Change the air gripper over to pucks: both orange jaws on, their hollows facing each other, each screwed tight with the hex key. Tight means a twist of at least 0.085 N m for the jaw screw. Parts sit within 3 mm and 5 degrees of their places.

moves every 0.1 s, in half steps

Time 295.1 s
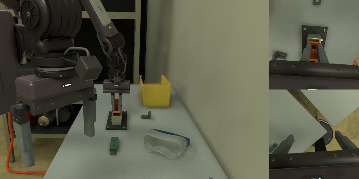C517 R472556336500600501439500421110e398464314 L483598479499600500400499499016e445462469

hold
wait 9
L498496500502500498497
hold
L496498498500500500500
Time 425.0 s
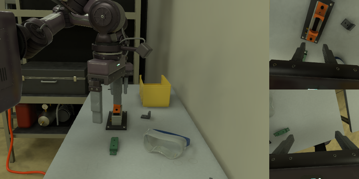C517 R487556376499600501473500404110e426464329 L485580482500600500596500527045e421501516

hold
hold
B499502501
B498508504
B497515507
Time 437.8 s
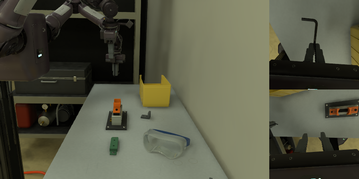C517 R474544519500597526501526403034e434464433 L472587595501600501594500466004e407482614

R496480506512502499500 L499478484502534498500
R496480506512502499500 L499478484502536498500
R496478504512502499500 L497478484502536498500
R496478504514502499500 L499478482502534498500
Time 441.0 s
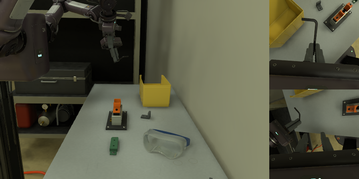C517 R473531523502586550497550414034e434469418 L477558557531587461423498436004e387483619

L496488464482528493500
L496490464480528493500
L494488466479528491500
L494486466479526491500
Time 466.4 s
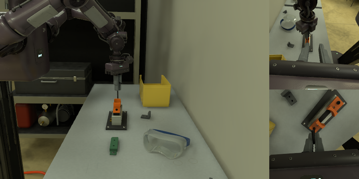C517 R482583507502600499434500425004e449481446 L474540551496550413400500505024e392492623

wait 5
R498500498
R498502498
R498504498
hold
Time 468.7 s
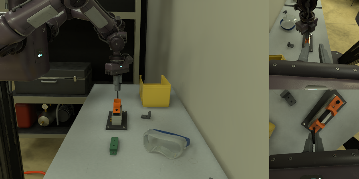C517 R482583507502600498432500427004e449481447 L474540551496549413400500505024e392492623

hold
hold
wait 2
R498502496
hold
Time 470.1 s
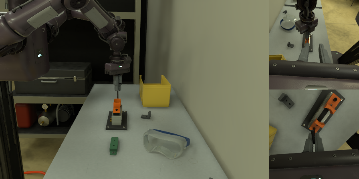C517 R482583507502600498425500434004e450482446 L474540551496550413400500505024e392492623

R498506496500536500500
R498498498500488500500
hold
hold
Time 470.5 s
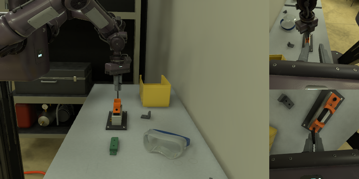C517 R482583507501600498424500435004e450482446 L474540551496550413400500505024e392492623

hold
hold
R500500496504500502500
R502500496506500504500
hold
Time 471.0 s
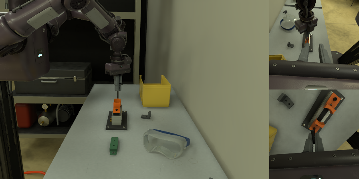C517 R483583507500600501424500435004e450483444 L474540551496550413400500505024e392492623

hold
hold
hold
hold
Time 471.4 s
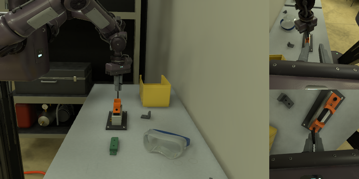C517 R483583507500600501424500435004e450483444 L474540551496549413400500505024e392492623

hold
R498502496502488498500
R498502496502474498500
R500502496500468500500
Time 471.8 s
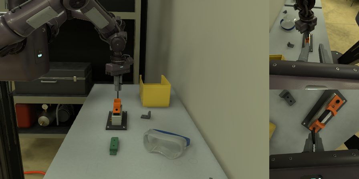C517 R483583506500600502430501428004e450482444 L474540551496550413400500505024e392492623

R500502498498470500500
R498502498500480498500
R498502498500492498500
hold
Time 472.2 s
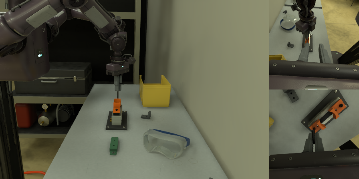C517 R483583507500600501441501419004e449481445 L474540551496550413400500505024e392492623

hold
R498502498500470500500
R498502498500440500500
R500502498500430500500
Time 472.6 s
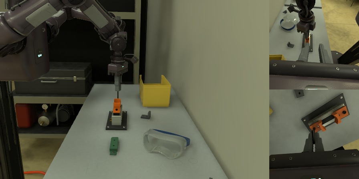C517 R483583507499600501466501406004e448480446 L474540551496550413400500505024e392492623

R498500496500428498500
R498500496502430498500e476472526
R500500498500436500500e450450557
R498500498498458498500e454458559
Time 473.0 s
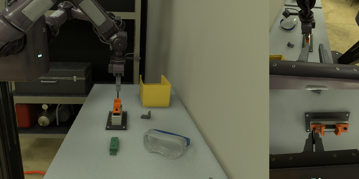C517 R483583507499600501514502401004e441472453 L474540550496550413400500505024e392493623

hold
hold
hold
R500500496502514500500
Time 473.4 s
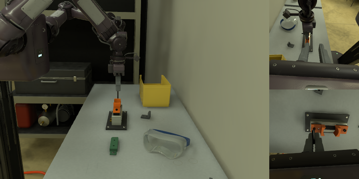C517 R482583507499600501516501401004e439470456 L474540551496550413400500505024e392492623

R500500496500528500500
R498500496500534500500
R498500496500534500500
R498500496500534500500
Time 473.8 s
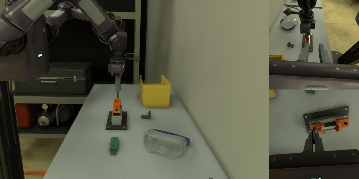C517 R483583507499600501494501400004e440471454 L474540551496549413400500505024e392492623

R498500496500534500500
R498500496500534500500
R498500496500532500500
R498500498500520500500
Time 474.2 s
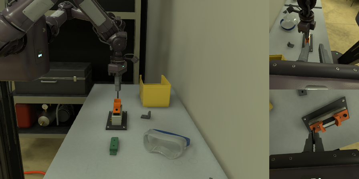C517 R483583507500600501467501406004e442472452 L474540551496550413400500505024e392492623

hold
hold
R498502498500508500500
R500502498500516500500
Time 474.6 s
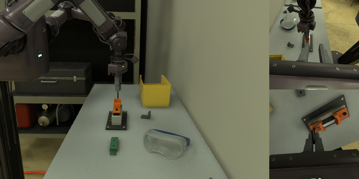C517 R483583507500600501462501407004e442473451 L474540551496550413400500505024e392492623

R500502496500518500500
R500502496500518500500
R500500498500520500500
R498500498500520498500
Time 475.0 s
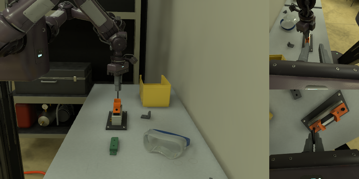C517 R483583507499600501450501414004e443474451 L474540551496549413400500505024e392492623

R498500498500518498500
R500502498500518500500
R500502498500518500500
R500502498500518500500
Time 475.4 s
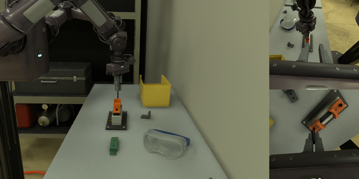C517 R483583507500600501439501421004e444475450 L474540551496550413400500505024e392492623

R498502498500520500500
R498502498500520500500
R498502496502518500500
R498502496502518500500
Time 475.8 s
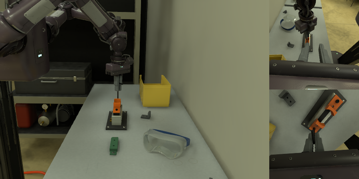C517 R483583507500600501429500429004e445476449 L474540551496549413400500505024e392492623

hold
R498502498500504500500
hold
hold
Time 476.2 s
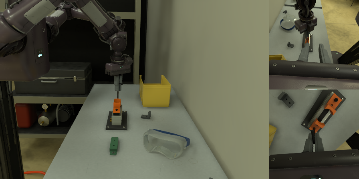C517 R483583506500600501426500433004e445476449 L474540551496550413400500505024e392492623

R496502498500508498500
R498500498500518500500
R498500498500522500500
R498502498502520500500
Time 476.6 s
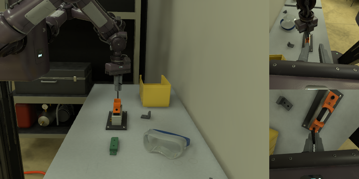C517 R483583506500600500419500441004e446477448 L474540551496549413400500505024e392492623

R498502498502514500500
R498498498500498500500
hold
hold
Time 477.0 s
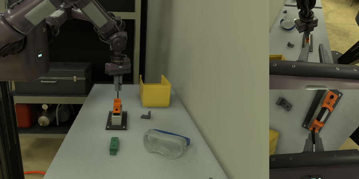C517 R483583506500600501418500443004e446477448 L474540551496549413400500505024e392492623

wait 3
R498498498500504500500
R498498498500508500500
hold
hold
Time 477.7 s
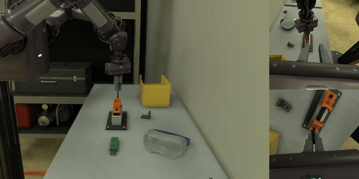C517 R483583506500600500416500446004e446477448 L474540551496549413400500505024e392492623

R498498498500506500500
R498498498500508500500
R498498496502506500500
hold
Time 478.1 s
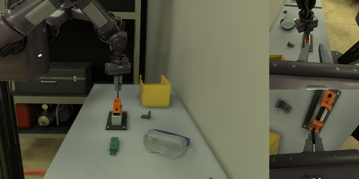C517 R483583506500600501414500449004e446477448 L474540551496549413400500505024e392492623

hold
R498498498500506500500
R498498498500508500500
R498500498500506500500
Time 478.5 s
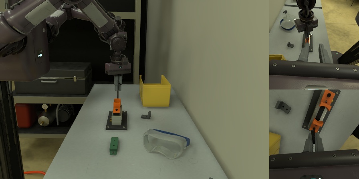C517 R483583506500600501413500451004e446478448 L474540551496549413400500505024e392492623

hold
hold
hold
hold
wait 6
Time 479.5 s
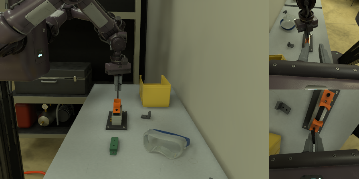C517 R483583506500600500412500452004e447478448 L474540551496550413400500505024e392492623

hold
hold
R498500496502504500500
R498500496502508500500
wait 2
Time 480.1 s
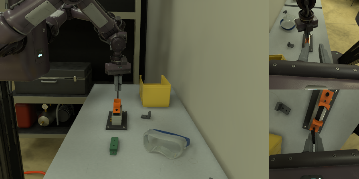C517 R483583506500600501411501455004e447478447 L474540551496550413400500505024e392492623

R498500498500496500500
R498500498500492500500
R498500498500492500500
hold
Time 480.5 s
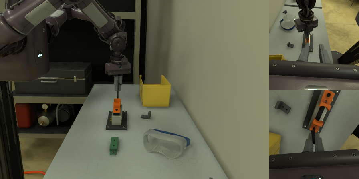C517 R483583506500600501412500452004e447478447 L474540551496550413400500505024e392492623

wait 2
R498498498
R498496498
R498492498
R498488498
R498488498
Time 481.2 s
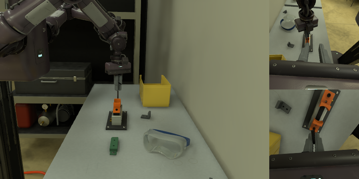C517 R483583506500600501413500451004e446477447 L474540551496550413400500505024e392493623

R498488498
R498492498
R498494498
hold
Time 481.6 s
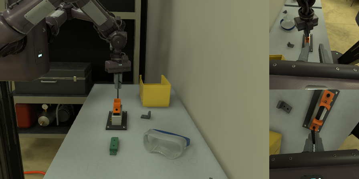C517 R483581506500600501413500451004e446476447 L474540551496549413400500505024e392492623

R498498496
hold
hold
R498490498498498498500
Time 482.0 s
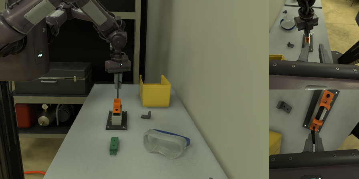C517 R483580506500600501413500451004e446476447 L474540551496550413400500505024e392492623

R498480494498496498500
R497468490500494500500
R497464486500492500500
R499476478500492500500
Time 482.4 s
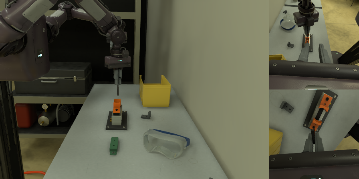C517 R483574505501600500415501447004e443473445 L474540551496549413400500505024e392492623

R496490468500494500500
R498496462500494500500
R497500460500494500500
R497502460500492500500
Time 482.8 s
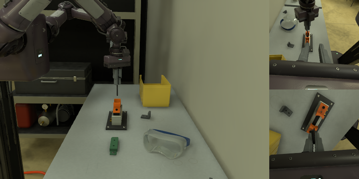C517 R482574497500600500418501443004e441471440 L474540551496549413400500505024e392492623

R499500460500492500500
R499498458500494500500e498502474
R497498460500494500500e504510466
R497500460500494500500e508516463
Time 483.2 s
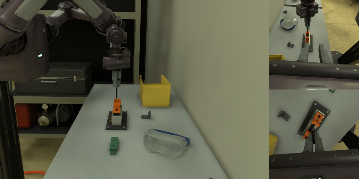C517 R482574489501600501421501438004e440471432 L474540551496549413400500505024e392493623

R499504458500492500500e508518465
R500512466498492500500
R500518476498492500500
R501520484500492500500e511516491
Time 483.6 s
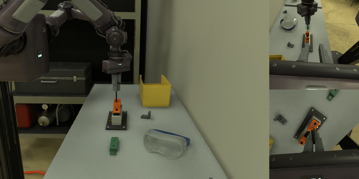C517 R483576482500600500425500434004e441473427 L474540550496550413400500505024e392493623

R501518490500494500500
R499510492
hold
R498500498
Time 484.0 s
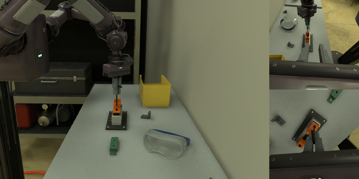C517 R483579480500600500427500432004e442475425 L474540551496550413400500505024e392493623

hold
hold
R498498498
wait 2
R498502496502500500500
R498506494
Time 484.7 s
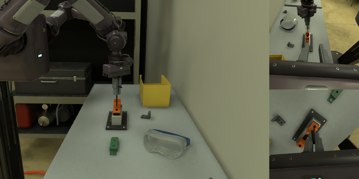C517 R483579480500600500427500432004e443475425 L474540551496549413400500505024e392493623

R496510494
R496510496
hold
hold
hold
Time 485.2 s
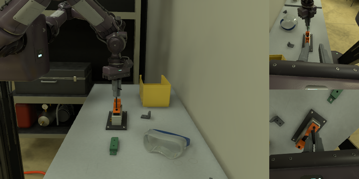C517 R483581480500600500427500432004e443476425 L474540551496550413400500505024e392493623

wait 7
R498500496
hold
R498498496
R498496498
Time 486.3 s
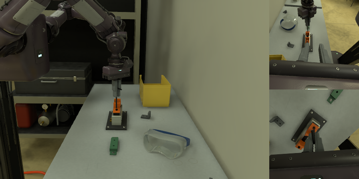C517 R483581480500600500427500432004e443476424 L474540551496550413400500505024e392493623

R498496498
hold
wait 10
R498500496
R498502496
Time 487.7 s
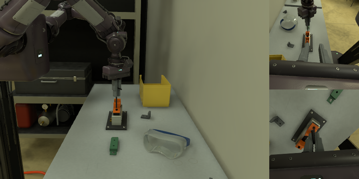C517 R483581479500600500427500432004e443476424 L474540551496549413400500505024e392493623

R498502498
R498502498
R498502498
R498502498
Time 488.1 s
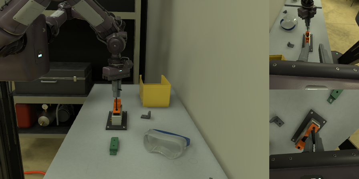C517 R483582480500600500427500432004e443477424 L474540551496550413400500505024e392493623

R498502498
R498502498
R498502498
R498502498
